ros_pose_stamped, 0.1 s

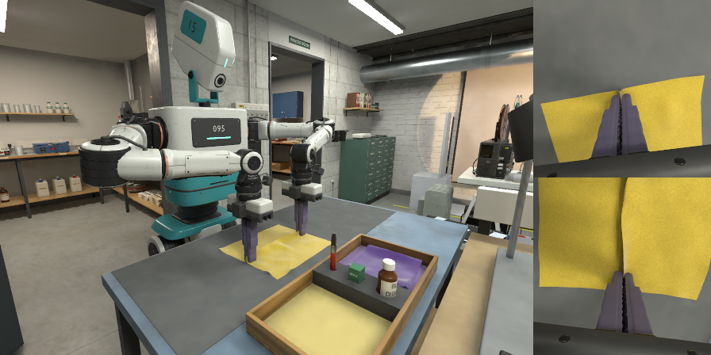R 415 -108 15, 0 0 -100, 100 0 0, 2. L 416 119 15, 0 0 -100, 100 0 0, 2. Base. Camera 892 -532 364, -68 70 -20, 72 70 -1
right_pose: {position: {x: 0.4153, y: -0.1081, z: 0.0153}, orientation: {x: 0.707, y: 0.708, z: -0.001, w: 0.001}}
right_gripper: {position: 0.0023}
left_pose: {position: {x: 0.4157, y: 0.1185, z: 0.0153}, orientation: {x: 0.708, y: 0.706, z: 0.001, w: 0.001}}
left_gripper: {position: 0.0023}
base: {forward: 0.0000, left: 0.0000, turn_left: 0.000}

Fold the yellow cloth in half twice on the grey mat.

right_pose: {position: {x: 0.4153, y: -0.1081, z: 0.0188}, orientation: {x: 0.707, y: 0.708, z: -0.002, w: 0.000}}
right_gripper: {position: 0.0032}
left_pose: {position: {x: 0.4165, y: 0.1195, z: 0.0193}, orientation: {x: 0.708, y: 0.706, z: 0.000, w: 0.000}}
left_gripper: {position: 0.0031}
base: {forward: -0.0001, left: 0.0000, turn_left: 0.000}
